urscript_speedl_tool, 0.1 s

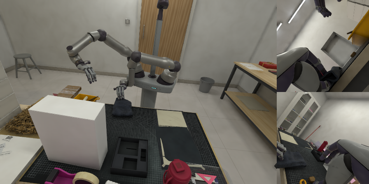R -306 474 931, 38 84 -40, 57 -55 -61, 60, tips 16 13 137, 26 89 138, 6 90 138, -15 90 133. L -101 619 936, 15 49 -86, 20 84 51, 10, tips 17 -34 137, 23 -61 138, 6 -61 138, -12 -57 134. Camera 654, 4 50 86, 100 -7 0

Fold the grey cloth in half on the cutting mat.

speedl(in_tool([0.000, 0.000, 0.000, 0.00, 0.00, 0.00]), a=5) # right
rq_move(110) # right
set_thumb([0.000, 0.000, 0.000]) # right
set_index([0.000, 0.000, 0.000]) # right
set_middle([0.000, 0.000, 0.000]) # right
set_ring([0.000, 0.000, 0.000]) # right
speedl(in_tool([-0.006, -0.026, 0.000, 0.00, 0.00, 0.00]), a=5) # left
rq_move(255) # left
set_thumb([0.000, -0.012, 0.001]) # left
set_index([-0.001, 0.023, 0.001]) # left
set_middle([0.000, 0.015, 0.001]) # left
set_ring([-0.007, 0.028, -0.005]) # left
